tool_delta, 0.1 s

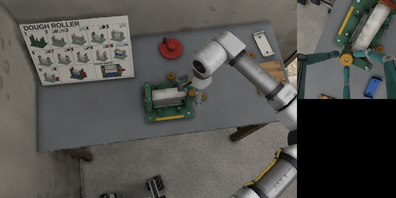R 167 1003 358, 0 100 0, -9 0 100, 37, tips 0 -25 199, 22 13 199, -22 13 199. Base. Camera 1179, 0 95 31, 100 0 0

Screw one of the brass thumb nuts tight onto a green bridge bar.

R500500500500500501495t500504500i496498500m504498500 B500500500
